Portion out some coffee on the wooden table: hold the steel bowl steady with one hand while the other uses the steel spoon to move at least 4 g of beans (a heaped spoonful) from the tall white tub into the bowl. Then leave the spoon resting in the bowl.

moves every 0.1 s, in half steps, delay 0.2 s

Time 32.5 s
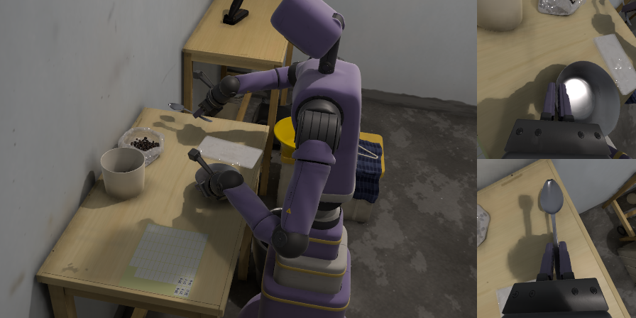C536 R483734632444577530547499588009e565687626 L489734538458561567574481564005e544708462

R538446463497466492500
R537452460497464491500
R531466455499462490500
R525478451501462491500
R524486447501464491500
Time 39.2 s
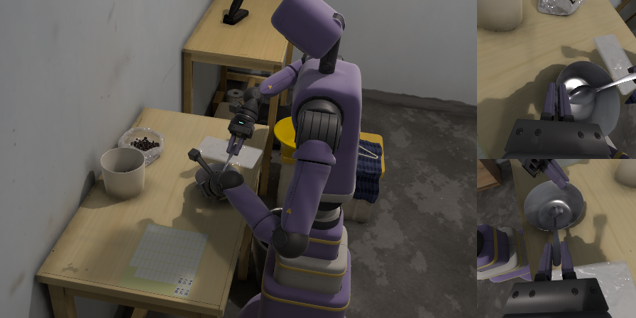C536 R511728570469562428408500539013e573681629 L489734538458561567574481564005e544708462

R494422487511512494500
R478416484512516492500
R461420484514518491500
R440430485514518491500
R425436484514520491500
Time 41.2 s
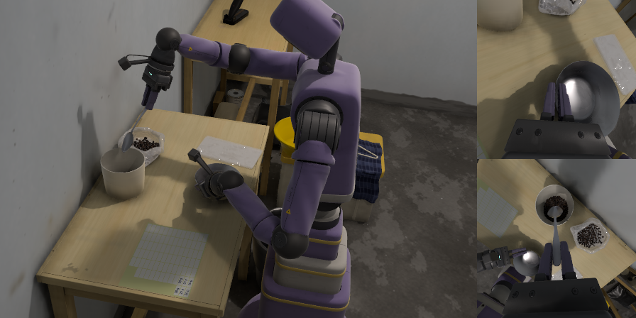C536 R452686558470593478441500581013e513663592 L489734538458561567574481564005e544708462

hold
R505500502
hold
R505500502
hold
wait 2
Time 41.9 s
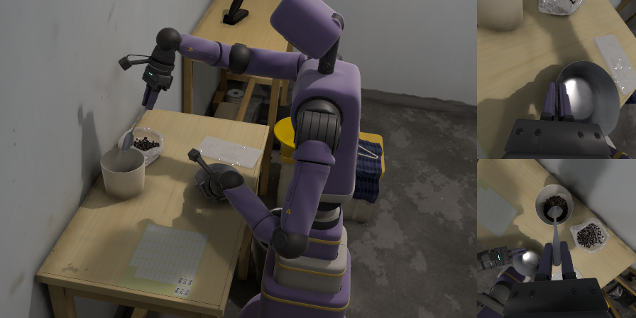C536 R452686559470593478441500581013e514663592 L489734538458561567574481564005e544708462

R504514499502500499500
R503534497505500496500
R501556497506500492500
R501572497507500491500
R502576495507500491500
R500568494504500494500
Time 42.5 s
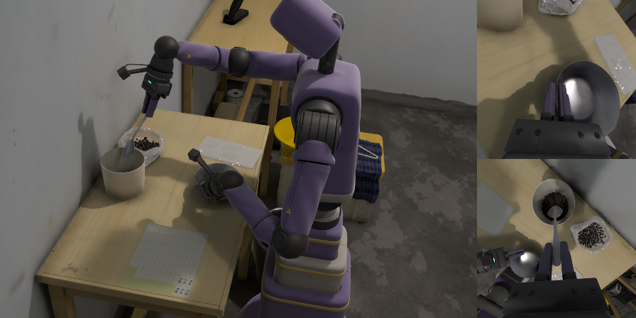C536 R452696558475595482441500581013e513667589 L489734538458561567574481564005e544708462

R499554496
R499542498
R499532498496498508500
R499526498490496514500
R498520501487494517500
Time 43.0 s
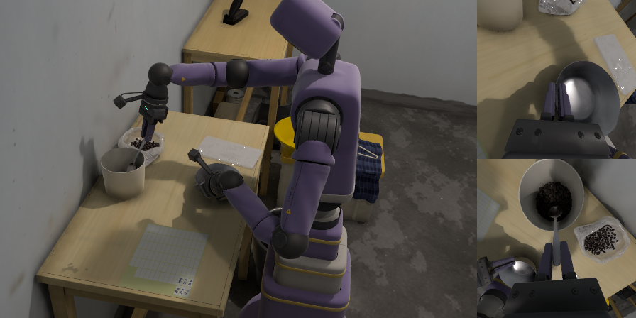C536 R450712557478596484441500581013e514673586 L489734538458561567574481564005e544708462

R496516499485492518500
R493516498483490519500
R491516499485490518500
R491512499487492517500
R495510498489494512500
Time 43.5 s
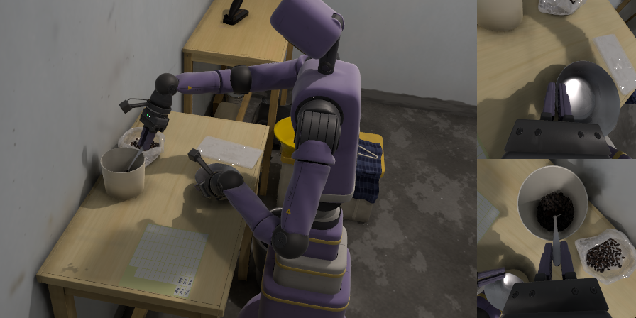C536 R448718556464588469435500576013e518680592 L489734538458561567574481564005e544708462

R500504500491498510500
R505498502489500512500
R508494506488500515500
R510492505486500515500
R511492507484500516500
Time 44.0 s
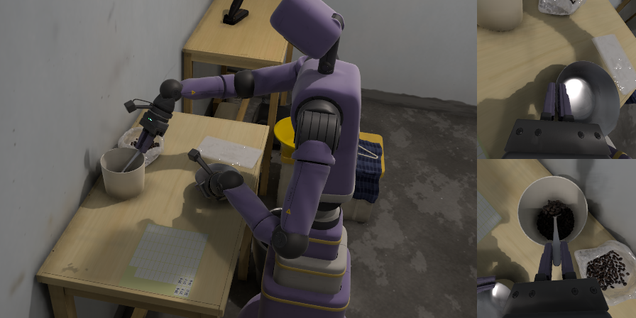C536 R447720556455579459433499574013e522685597 L489734538458561567574480564005e544708462

R511494509484500516500
R511496509486500515500
R513498508486498515500
R513496508486498515500
R514498510486500515500
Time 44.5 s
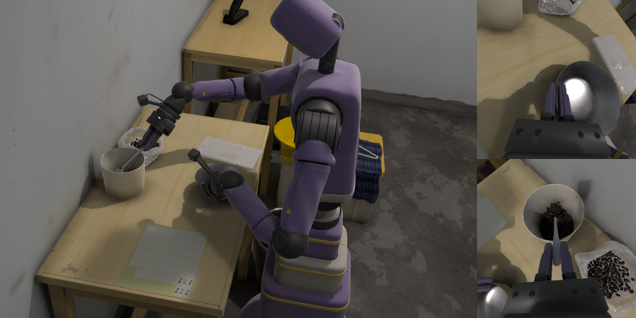C536 R449719558444566450433499574013e529691603 L489734538458561567574481564005e544708462

R514500510484500516500
R514500510484500516500
R513502508486500515500
R513502508484500516500
R513504506484500516500
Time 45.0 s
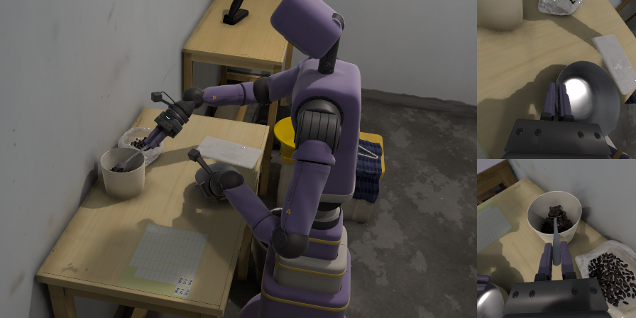C536 R452718561435549441432500574013e537696607 L489734538458561567574481564005e544708462

R511504507485500518500
R508504506483500519500
R508504506483500519500
R508502504483500519500
R508498504483500519500
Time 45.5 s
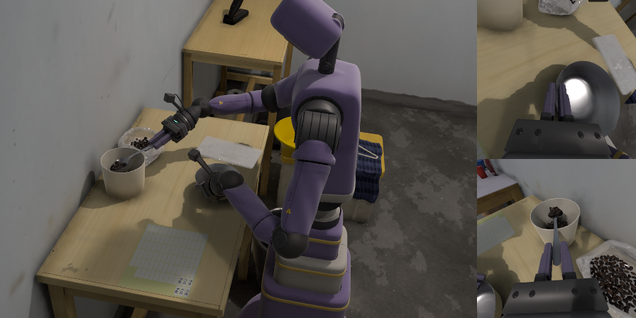C536 R455720563429528435432500574013e544703604 L489734538458561567574481564005e544708462

R511490507485500518500
R514482510487500517500
R514478510490500514500
R511478507493500509500
R508486504
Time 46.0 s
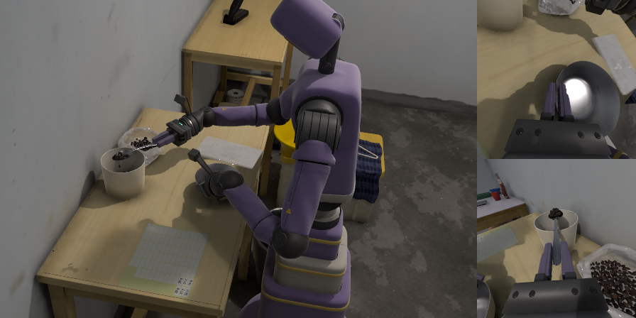C536 R457718565426506433433499574013e549709599 L489734538458561567574481564005e544708462

hold
hold
hold
hold
R502496499
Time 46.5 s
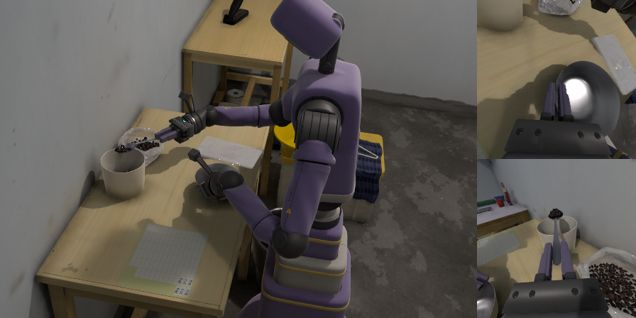C536 R458716566426503433432499574013e549709599 L489734538458561567574481564005e544708462

R501496497498500501500
R501496497
hold
hold
hold
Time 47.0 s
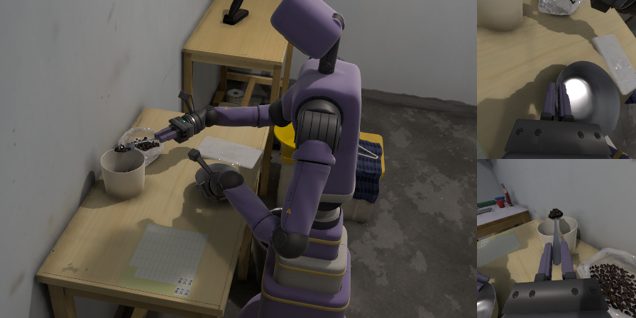C536 R458715566426502432432500574013e549709599 L489734538458561567574481564005e544708462

R508500499499500503500
R518502502496498506500
R538502506494492506500
R557502512494484506500
R575500521495476504500
R588500527497468503500
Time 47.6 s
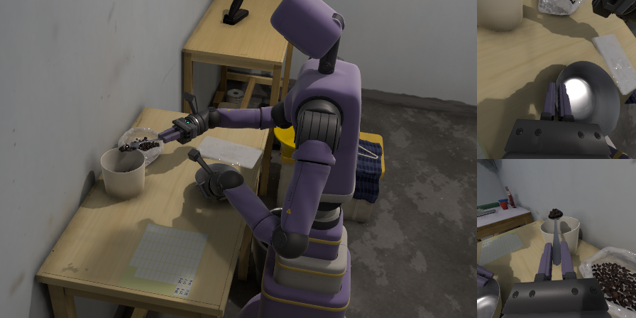C536 R464716567429498430430500571013e554710599 L489734538458561567574481564005e544708462

R592502527499464503500
R594506527500462500500 L502500499
R595510524500462500500
R593514523500462500500
R588518520502464499500
